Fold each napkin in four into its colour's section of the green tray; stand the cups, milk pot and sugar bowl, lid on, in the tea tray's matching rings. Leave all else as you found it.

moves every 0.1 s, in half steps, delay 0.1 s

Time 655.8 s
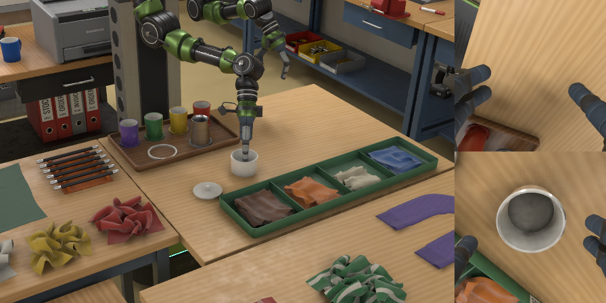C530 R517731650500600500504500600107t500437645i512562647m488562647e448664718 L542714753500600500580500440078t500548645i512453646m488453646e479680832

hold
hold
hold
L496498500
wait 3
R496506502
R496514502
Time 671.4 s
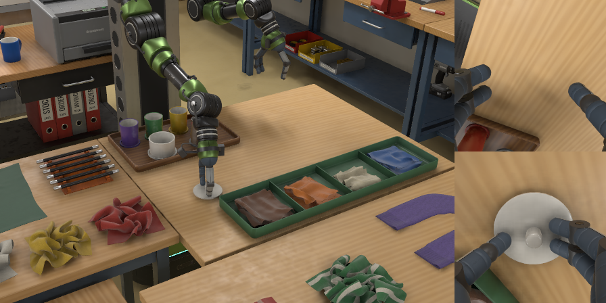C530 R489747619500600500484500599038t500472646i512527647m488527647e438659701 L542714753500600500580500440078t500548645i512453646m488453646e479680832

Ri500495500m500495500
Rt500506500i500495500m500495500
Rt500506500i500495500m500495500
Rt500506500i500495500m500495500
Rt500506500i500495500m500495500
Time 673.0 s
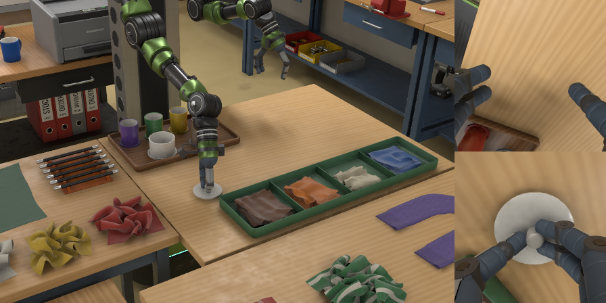C530 R489747619500600500484500599006t500489645i512513646m488513646e438659701 L542714753500600500580500440078t500548645i512453646m488453646e479680832

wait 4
R500486502
R498474502
R498456502
R493444509
R484432522
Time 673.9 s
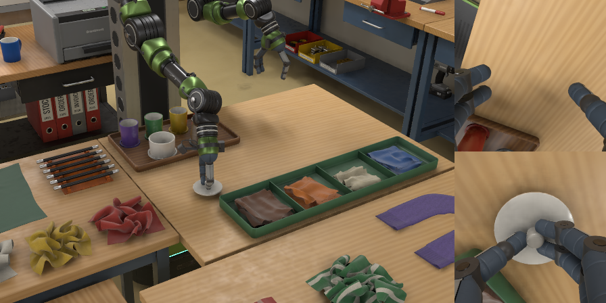C530 R489744619500600500484500599006t500489645i512513646m488513646e437661703 L542714753500600500580500440078t500548645i512453646m488453646e479680832

R472428539
R462432557
R454440568
R450454572
R448464573
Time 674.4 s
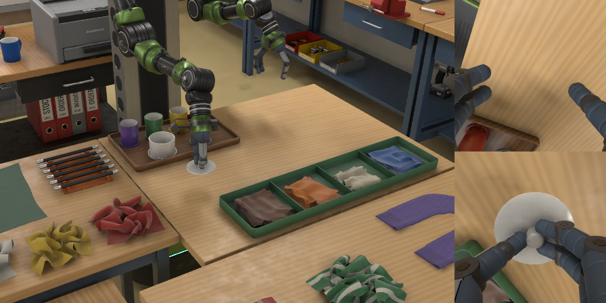C530 R484731626500600499484501599006t500490645i512513646m488513646e430671713 L542714753500600500580500440078t500548645i512453646m488453646e479680832

R446472573
R444476575
R441480577
R439482582
R439486582
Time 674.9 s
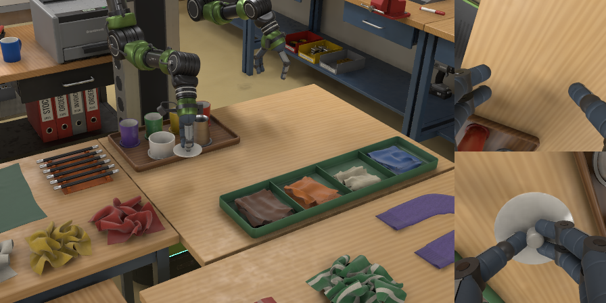C530 R472725642500600499484501599006t500490645i512513646m488513646e419679727 L542714753500600500580500440078t500548645i512453646m488453646e479680832

R439488584
R441492583
R439496584
R440500586
R442504585
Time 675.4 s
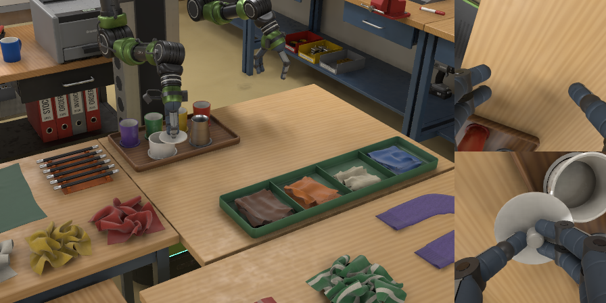C530 R461723658500600499484501599006t500490645i512513646m488513646e408683743 L542714753500600500580500440078t500548645i512453646m488453646e479680832

R450510574
R461514559
R472522539
R483526526
R491522513
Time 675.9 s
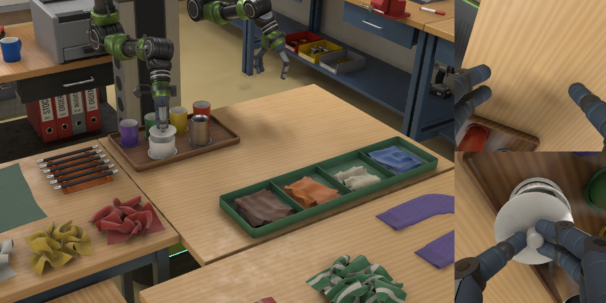C530 R452726671500600500484500599006t500490645i512513646m488513646e398684756 L542714753500600500580500440078t500548645i512453646m488453646e479680832

hold
R498504504
hold
R498498502t500509496m500492497
hold
hold
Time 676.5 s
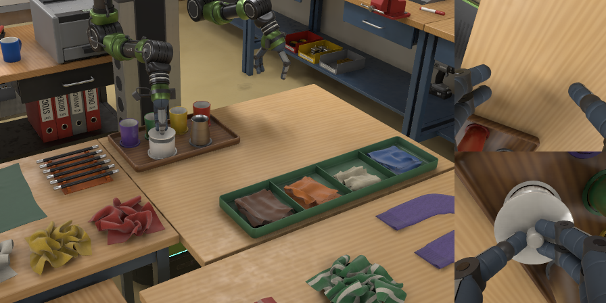C530 R451729672500600500484500599006t500490645i512513646m488513646e397684757 L542714753500600500580500440078t500548645i512453646m488453646e479680832

R498500500
R498502500
R498504500
R498506502
R498506502
R498506502
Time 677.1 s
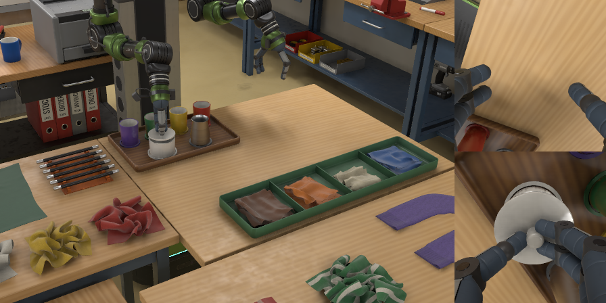C530 R451730672500600500484500599006t500490645i512513646m488513646e397684757 L542714753500600500580500440078t500548645i512453646m488453646e479680832

R498506502
hold
R500504502
R500504502
R500506502
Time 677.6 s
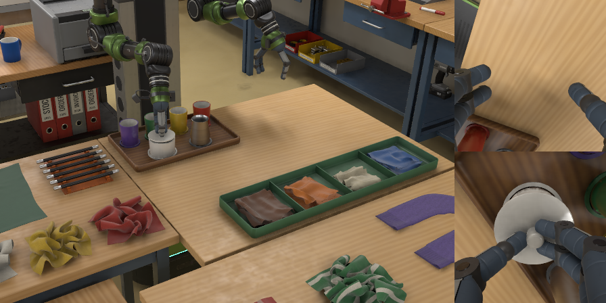C530 R451731672500600500484500599006t500490645i512513646m488513646e397684758 L542714753500600500580500440078t500548645i512453646m488453646e479680832

R500506500
R498506500
R498504500
R498504502
R498506502
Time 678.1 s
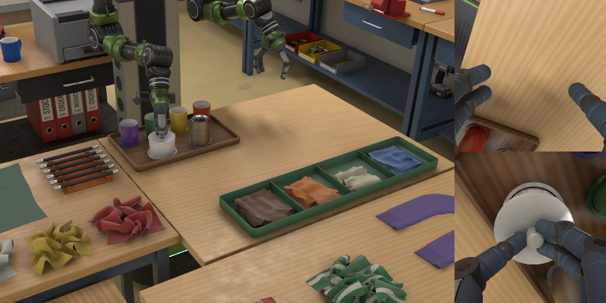C530 R451732672500600500484500599006t500490645i512513646m488513646e397684758 L542714753500600500580500440078t500548645i512453646m488453646e479680832

R498506502
R498506502
R498498502
hold
hold
hold
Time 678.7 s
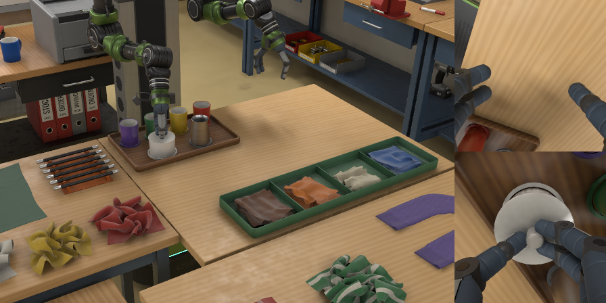C530 R451733672500600500484500599006t500489645i512513646m488513646e397684758 L542714753500600500580500440078t500548645i512453646m488453646e479680832

hold
hold
R500500502
R500502502
R500506502
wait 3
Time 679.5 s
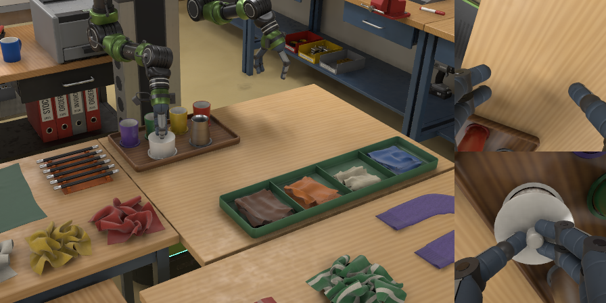C530 R451733672500600500484500599006t500489645i512513646m488513646e397684758 L542714753500600500580500440078t500548645i512453646m488453646e479680832

hold
Rt500508497i500491496
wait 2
Rt500505498i500494498m500495498
Rt500501500i500499500m500499500
R498504502t500499500i500501500m500501500
R498502502t500497500i500503500m500503500
Rt500496500i500504500m500504500
Rt500491500i500507500m500507500
Rt500481501i500517501m500517501
Rt500476500i500521500m500521500
Rt500478500i500521500m500521500
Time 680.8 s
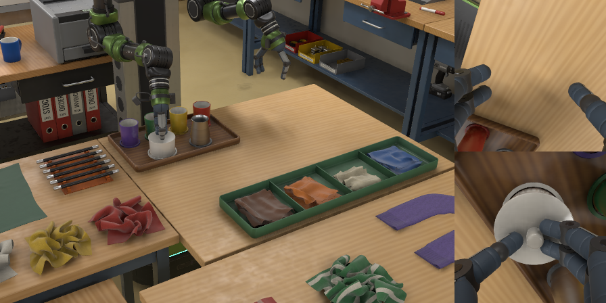C530 R451733672500600500484500599021t500481645i512520646m488519646e396684758 L542714753500600500580500440078t500548645i512453646m488453646e479680832

Rt500484499i500516499m500516499
Rt500495500i500507500m500507500
R498490502t500507500i500495500m500495500
R498476502t500514499i500488500m500488500
R500456502t500516498i500486499m500486499
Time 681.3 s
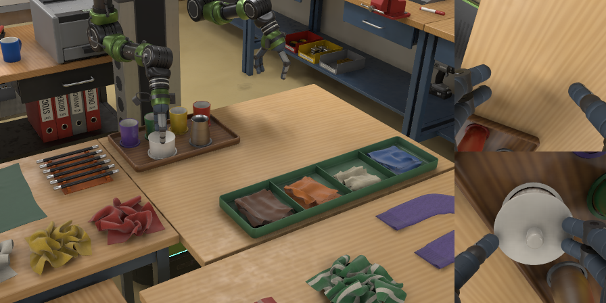C530 R451733672500600500484500599060t500461645i512538646m488538646e396684758 L542714753500600500580500440078t500548645i512453646m488453646e479680832

R500444500
R500454500t500498501i500501501m500501501
hold
Rt500493502
R498496502
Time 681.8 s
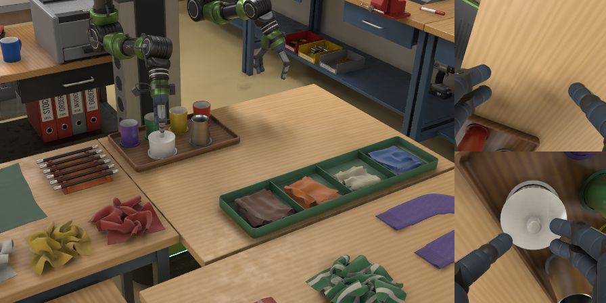C530 R451725672500600500484500599039t500472644i512529646m488528646e397684757 L542714753500600500580500440078t500548645i512453646m488453646e479680832

hold
hold
R491474495500502500500t500491500i500509500m500509500 L500498502500498500500t500508500i500492500m500492500
R484450484500506500500t500483500i500517500m500517500 L502496504500496500500t500516500i500483500m500484500
R466438464500510500500t500476500i500524500m500525500 L507494507500494500500t500523500i500477500m500476500
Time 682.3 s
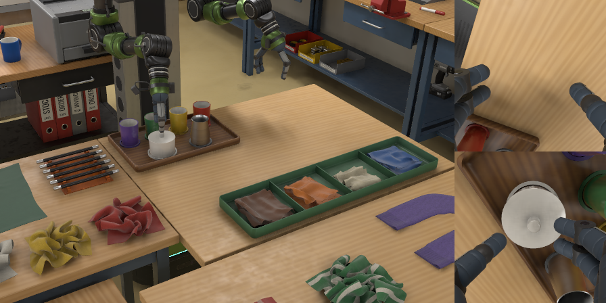C530 R451723672500600500485500599052t500465645i512534647m488533647e397684757 L542714753500600500581500441084t500551645i512450646m488450647e479680832

R450440448500512500500t500473500i500527500m500528500 L511490511500494500500t500518501i500481500m500484501
R436450437500514500500t500472500i500528500m500529500 L516488512500494500500i500488500m500490500
R426458436500514500500t500479500i500517501m500517501 L518488512500494500500t500506500i500494500m500495500
R423468443500516500500i500511499m500511499 L518488512500492500500
R422476449500520500500i500505499m500504499 L518488512500492500500
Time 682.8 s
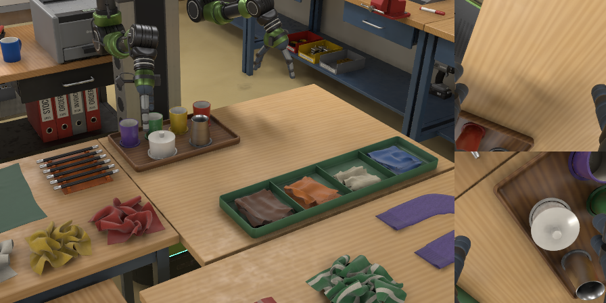C530 R440712661500600500493500600126t500427646i512570647m488571647e401684751 L545712755500600500583500444126t500574646i512426647m488428647e479680830

R422480455500522500500 L516488512500492500500m500499500
R420484457500522502500 L518490514502492500500
R420484457498522502500i500501500 L518490514502490500500
R418486455498522502500 L518488512500490500500
R416488457500522500500 L520488512500490500500
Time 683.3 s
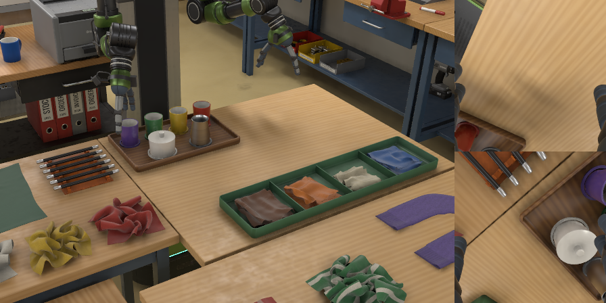C530 R425709651500600500508500600126t500425646i512574646m488573646e403684746 L549710757500600500586500449126t500575646i512426647m488426647e479681828

R413488458500522500500 L520488514500490500500
R411490460500522500500 L520488514500492500500
R411492460498522502500 L520488516500492500500
R413492464498520502500 L518488514500492500500
R420494469500518502500 L518488514500492498500
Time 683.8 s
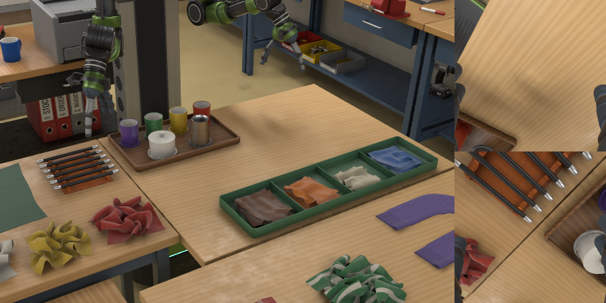C530 R407707642501600500523499597126t500425646i512574647m488573646e402683740 L553708759499600500589500455126t500575646i512426647m488426647e480682825

R435496475500516500500 L515490510
R450498484500512500500 L511492509500496500500
R469498492 L507496505
L502498504500498500500
R494498501
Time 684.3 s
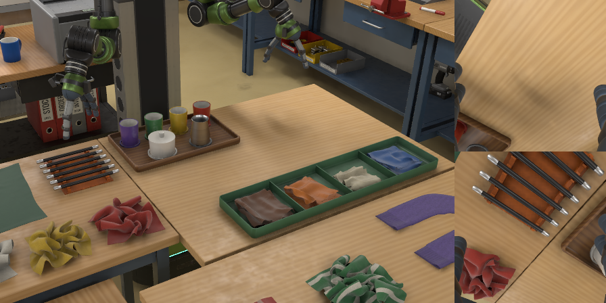C530 R396707638501600501531499595126t500425646i512574647m488573646e401683735 L555706761500600500591500458126t500575646i512426647m488426647e480682823

hold
hold
hold
L500500502
L502500504
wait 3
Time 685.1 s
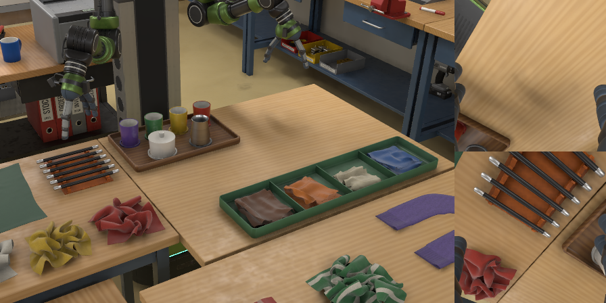C530 R396707638500600500531499595126t500425646i512574647m488573646e401682735 L555707761500600500591500458126t500575646i512426647m488426647e480682823

hold
hold
hold
hold
hold
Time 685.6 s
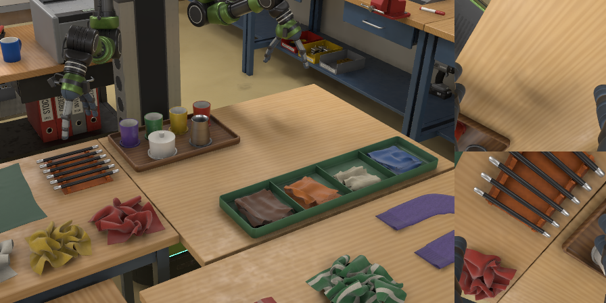C530 R396707638500600500531499595126t500425646i512574647m488573646e401682735 L555707761500600500591500458126t500575646i512426647m488426647e480682823

hold
hold
hold
hold
hold
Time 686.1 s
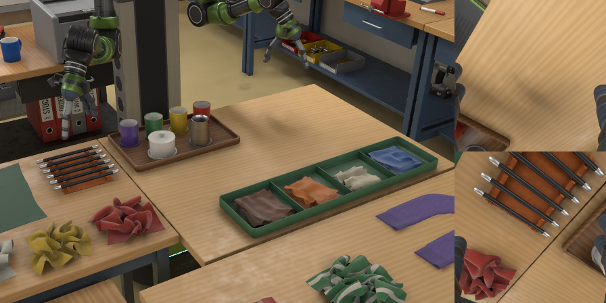C530 R396707638500600500531499595126t500425646i512574647m488573646e401682735 L555707761500600500591500458126t500575646i512426647m488426647e480682823

done
